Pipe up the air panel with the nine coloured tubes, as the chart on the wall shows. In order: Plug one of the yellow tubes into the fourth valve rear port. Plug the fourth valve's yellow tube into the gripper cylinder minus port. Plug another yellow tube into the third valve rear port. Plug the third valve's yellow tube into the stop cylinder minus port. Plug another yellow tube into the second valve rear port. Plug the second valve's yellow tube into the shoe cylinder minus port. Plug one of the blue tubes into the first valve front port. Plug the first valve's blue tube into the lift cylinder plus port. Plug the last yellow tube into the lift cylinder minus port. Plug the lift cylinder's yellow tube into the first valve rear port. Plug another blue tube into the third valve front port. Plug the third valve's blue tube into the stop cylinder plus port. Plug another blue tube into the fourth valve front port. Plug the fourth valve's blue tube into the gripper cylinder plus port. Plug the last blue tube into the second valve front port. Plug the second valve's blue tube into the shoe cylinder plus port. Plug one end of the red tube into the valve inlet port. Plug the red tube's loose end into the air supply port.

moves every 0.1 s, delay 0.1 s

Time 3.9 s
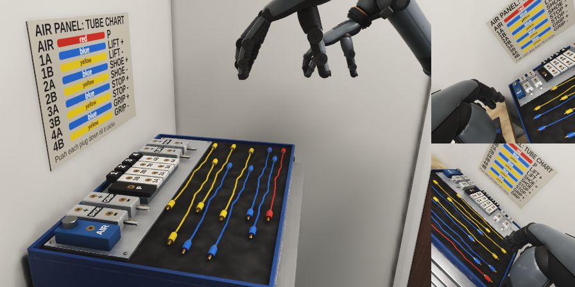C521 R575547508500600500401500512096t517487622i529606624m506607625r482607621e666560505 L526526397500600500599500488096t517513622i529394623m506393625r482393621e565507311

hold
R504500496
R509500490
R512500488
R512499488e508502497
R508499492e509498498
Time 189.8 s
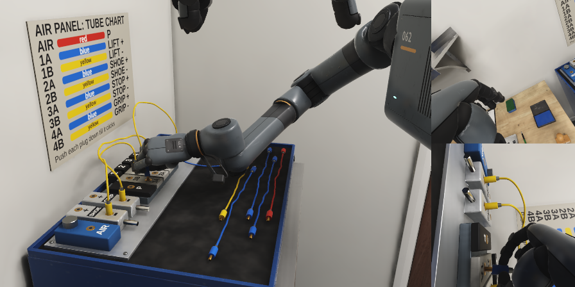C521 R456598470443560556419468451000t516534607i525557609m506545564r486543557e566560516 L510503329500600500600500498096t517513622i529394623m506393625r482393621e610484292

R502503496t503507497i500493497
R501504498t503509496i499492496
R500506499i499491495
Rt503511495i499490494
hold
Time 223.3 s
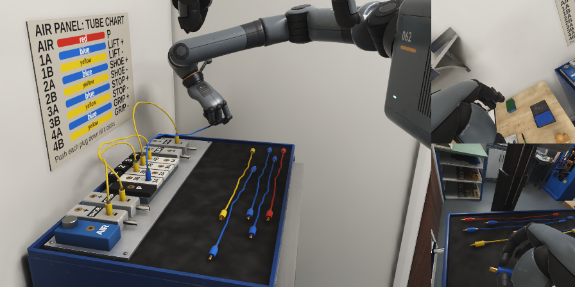C521 R503587533517594531559515421000t517534608i525557609m506545563r487542557e560518528 L510503329500600500600500498096t517513622i529394623m506393625r482393621e610484292

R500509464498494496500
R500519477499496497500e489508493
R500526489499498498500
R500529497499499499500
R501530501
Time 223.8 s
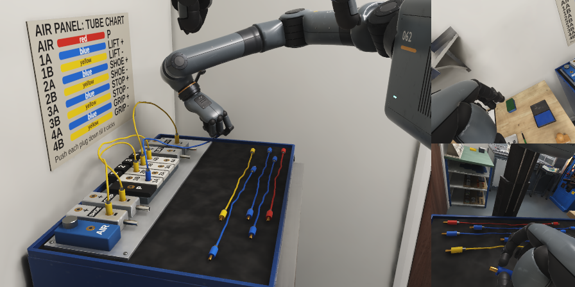C521 R502594518520593530567509427000t516534608i525556609m506545563r487542557e555522525 L510503329500600500600500498096t517513622i529394623m506393625r482393621e610484292

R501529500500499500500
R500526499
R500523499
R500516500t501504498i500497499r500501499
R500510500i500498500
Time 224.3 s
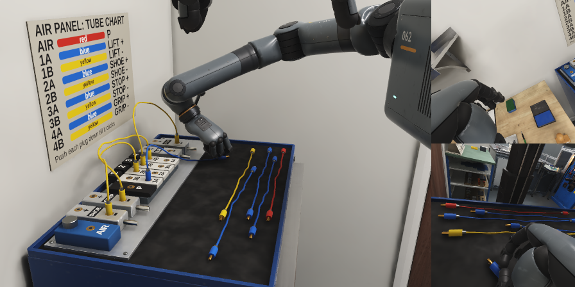C521 R502609518520593530568508427000t517539606i524552606m506545563r487542557e552530522 L510503329500600500600500498096t517513622i529394623m506393625r482393621e610484292

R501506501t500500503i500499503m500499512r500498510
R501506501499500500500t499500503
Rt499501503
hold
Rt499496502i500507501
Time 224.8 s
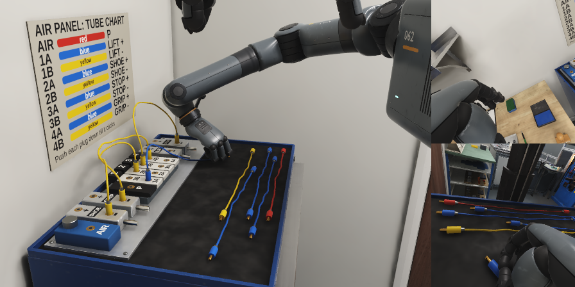C521 R502610517519594530568509427000t518539606i524551608m506543574r487540565e552531522 L510503328499600500600501498096t517513622i529394623m506393625r482393621e610484292

Rt499489502i501514501
Rt499487502i502515501
Rt498486504i501511501
Rt497488504i500501500
Rt499494503i500497500
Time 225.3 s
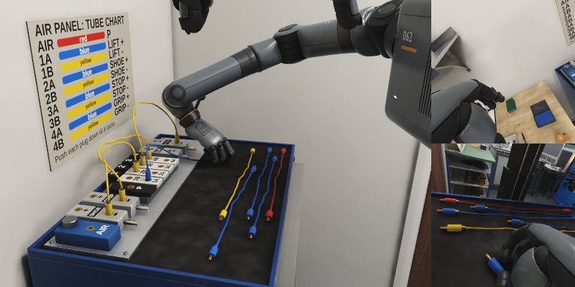C521 R502611518520594529568508427008t518530606i526565609m506544575r487540567e552531522 L510503329500600500600500498096t517513622i529394623m506393625r482393621e610484292

R500498500t500502500
R501494499t501505500
R500491499
R498489498
R497488496
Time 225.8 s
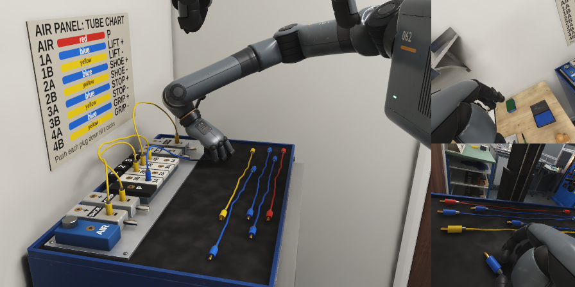C521 R502610518520594529568508427009t517528608i525563609m506544575r487540567e553530522 L510503329500600500600500498096t517513622i529394623m506393625r482393621e610484292

R496488493
R496489492
R498493495e497494499
hold
hold
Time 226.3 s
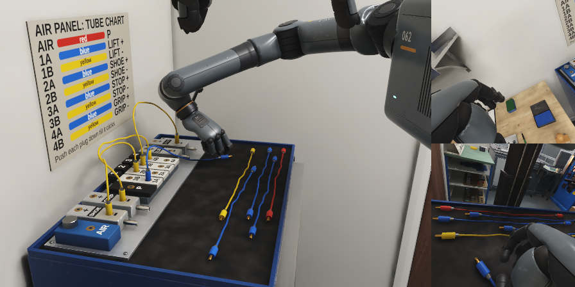C521 R500604515520594529568508427007t518530608i525563609m506544575r487540567e552528522 L510503329500600500600500498096t517513622i529394623m506393625r482393621e610484292

hold
R500487501501504500500
R499475501501508500500
R499474502501513499500
R501479504502518498500
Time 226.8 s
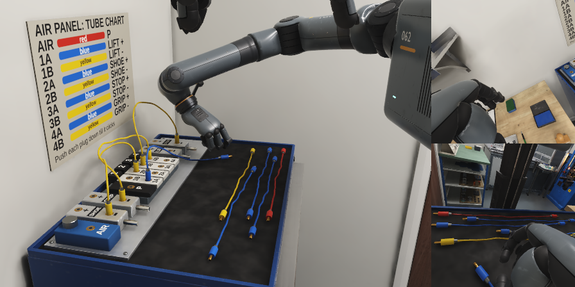C521 R500599515521593529564509423007t518530608i525563609m506544575r487540567e553525523 L509503329500600500600500498096t517513622i529394623m506393625r482393621e610484292

R501486507502523498500
R500492509501526498500
R501496509501526498500
R501501508502524498500
R501516505501518499500
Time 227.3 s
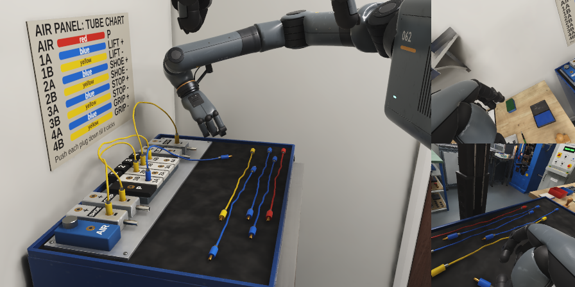C521 R501591518535592519526510404007t518530608i525563609m506544575r487540567e557522527 L510503329500600500600500498096t517513622i529394623m506393625r482393621e610484292

R501528502500512499500e498508498
R501530501500507499500
R499525500500504500500
R500515500
hold
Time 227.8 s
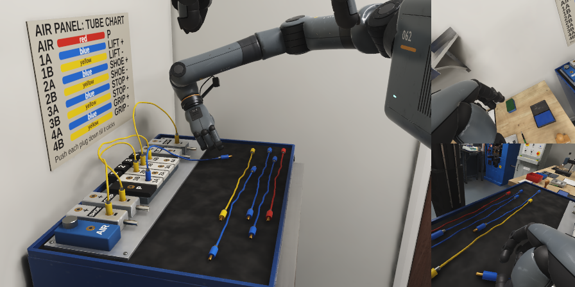C521 R502604519540591511504510401007t518530608i525563609m506544575r487540567e557526526 L509503329500600500600500498096t517513622i529394623m506393625r482393621e610483292

R501500500
hold
R501501500
R505506500500502501500
R510512500500503501500
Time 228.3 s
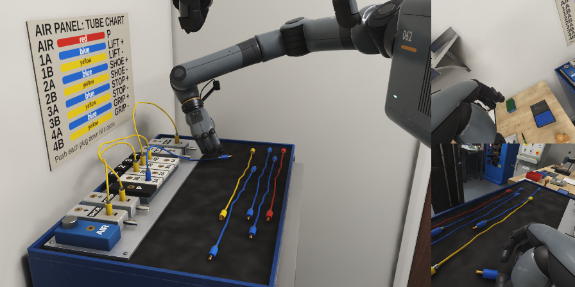C521 R502605519540591511504511401007t518530608i525563609m506544575r487540567e557527526 L510503329500600500600500498096t517513622i529394623m506393625r482393621e610483292

R509512501
R505511501
R502509500
R500508499
R500505499
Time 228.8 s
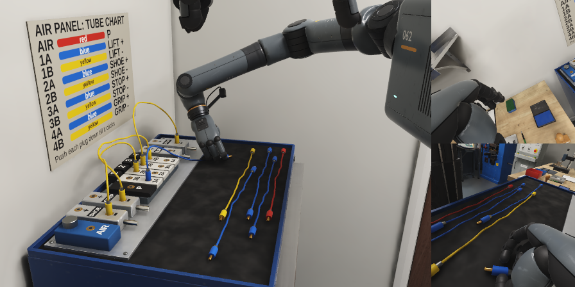C521 R505611520539591510501511401007t518530608i525563609m506544575r487540567e559528527 L510503329500600500600500498096t517513622i529394623m506393625r482393621e610483292

R500502500
Rt499501499
hold
Rt500499500i500498500
R500501500t500502500i500495500
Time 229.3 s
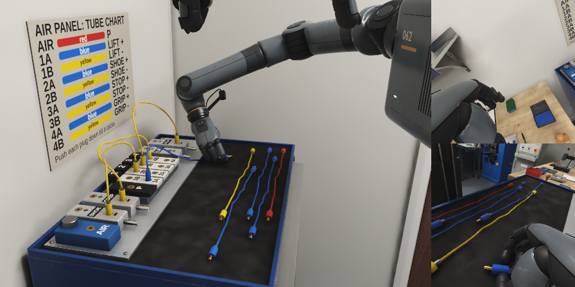C521 R505612520539591510501511401006t517531607i525563609m506544575r487540567e559529527 L510503329500600500600500498096t517513622i529394623m506393625r482393621e610483292

Rt500503500
Ri500495500
Rt500503500i500495500
Rt500499500i500499499
Rt500503499i500497498m500500497r500500498
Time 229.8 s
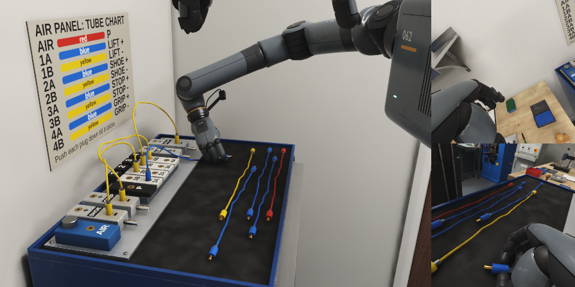C521 R505612520539591510502511401002t518532607i525558609m506544575r487540567e559529527 L510503329500600500600500498096t517513622i529394623m506393625r482393621e610483292

R500502500i500497498r500500497
R500501500m500500497
R500498500m500500497r500500497
R500495500i500497499m500500497r500500497
R500493500t501502500i500498499m500500497
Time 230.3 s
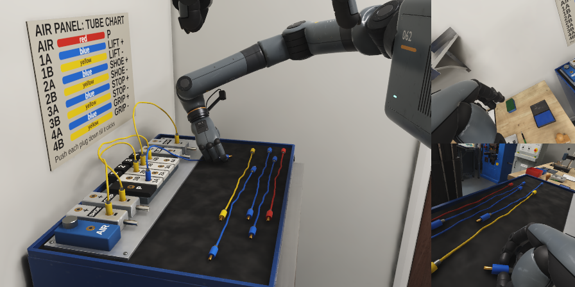C521 R505612520539591511502511401001t517533607i525557608m506544572r487540564e559529527 L510503329500600500600500498096t517513622i529394623m506393625r482393621e610483292

R500491500m500500497r500501498
R500487500
R500484500t500502499
R500484500m500500501
R500487500
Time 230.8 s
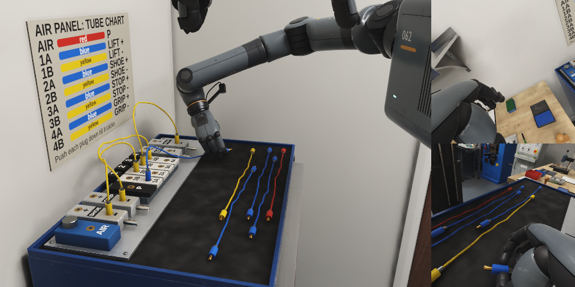C521 R505606520539591511502511401002t517532607i525557609m506544568r487541561e561526528 L510503329500600500600500498096t517513622i529394623m506393625r482393621e610483292

R500493500
R500498500
hold
hold
R494489500500504501500t501503499
R488476500500508502500i500497499m500500499
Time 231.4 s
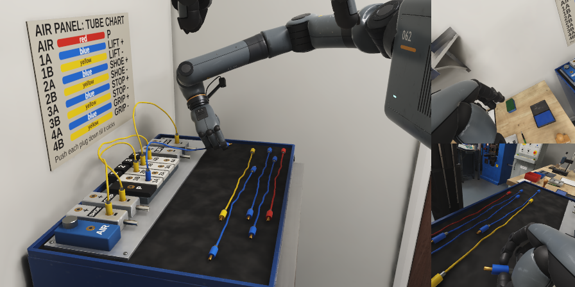C521 R505603520539591510501511401002t517532607i525557609m506544569r487541561e562524529 L510503329500600500600500498096t517513622i529394623m506393625r482393621e610483292

R482466500500511504500t501504499m500500498r500501499e503483503
R478462500499514505500e504483503
R472468499499518507500e503486503
R467479499500521510500
R464486499500523512500i500496498m500500499r500500499
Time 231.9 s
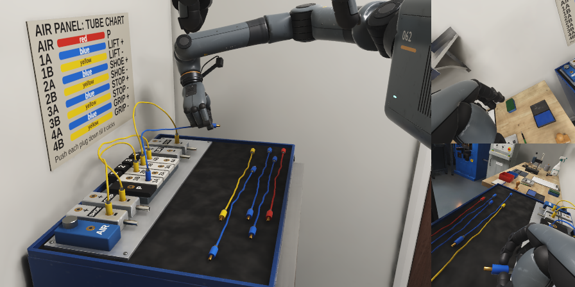C521 R494586519532595501477509403001t517533607i525557609m506544567r487542560e563517530 L510503329500600500600500498096t517513622i529394623m506393625r482393621e610484292

R464489498501523513500t501505498i500495497m500501498r500500498
R466491497503522515500t501506498i500494497
R468492497504520517500m500501498r500501498
R470492496506519518500t501507497i499493497
R473493496508518518500
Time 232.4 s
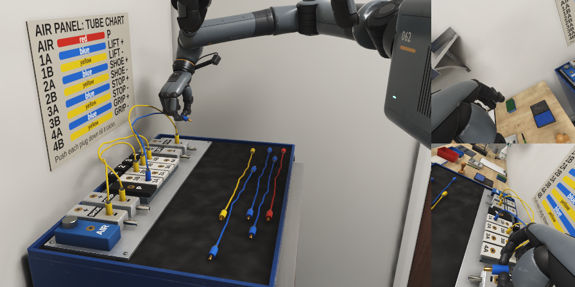C521 R474580518506600497438501421001t517533607i525556609m506545565r487542558e568513532 L510503329500600500600500498096t517513622i529394623m506393625r482393621e610484292

R475494496510517519500t502508497m500500499
R476494496510516519500i499493496
R479495496508513517500
R483496495507510514500
R485497495507509513500
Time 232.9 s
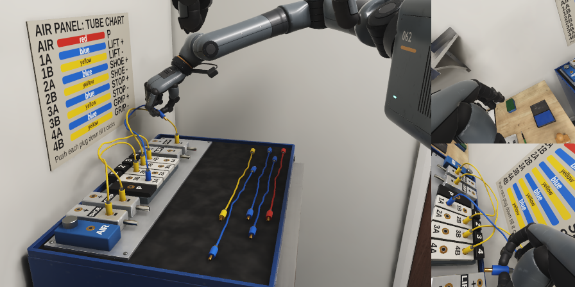C521 R459576518476596517418489443000t516534607i525555609m506545564r486543557e574509534 L510503329500600500600500498096t517513622i529394623m506393625r482393621e610484292

R487502496507508512500
R490509498508507512500e502532502 Le500500500
R491514500509508513500e505544501
R493522503510508513500e505551497 Le500500500
R495528505512508513500
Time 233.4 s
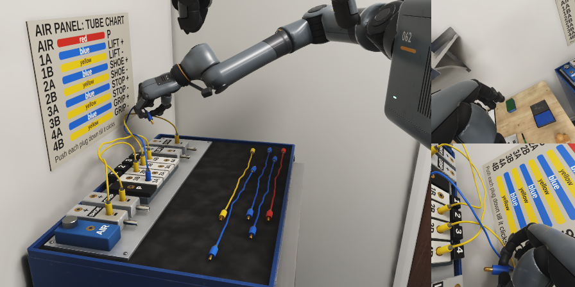C521 R451578517460584535414478454000t516534607i525555609m506545563r486543557e574522535 L510503329500600500600500498096t517513622i529394623m506393625r482393621e609484292

R497530507512507513500
R498530506511507512500
R498525505510506509500
R499518503508504507500
R500510501504502504500t503507497i500494497
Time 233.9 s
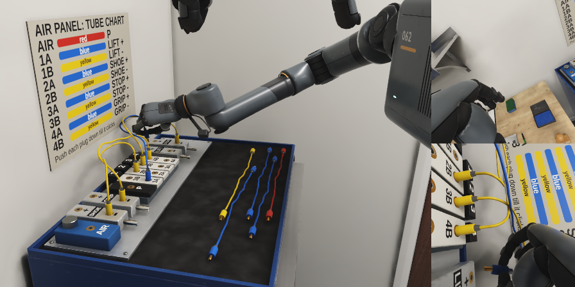C521 R449592520450566556414470459000t516534607i525555609m506545563r486543557e577549528 L510503329500600500600500498096t517513622i529394623m506393625r482393621e610484292

Rt502504498i499496498r500500499
Ri500497498m500500501r500499500
Rm500499501r500499501
Rm500499502
hold
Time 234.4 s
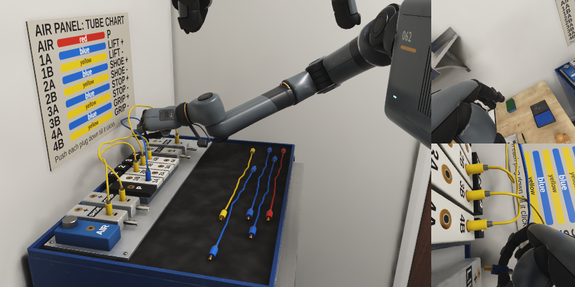C521 R449594520449562560414468459000t517534607i525556609m506545564r486542557e577553526 L510503329500600500600500498096t517513622i529394623m506393625r482393621e610484292

R500501501i500496498
R500502502498500498500t502505498i500495498
R500503504496500497500m500501499
R501503504496499497500r500501499
R501504503497499498500
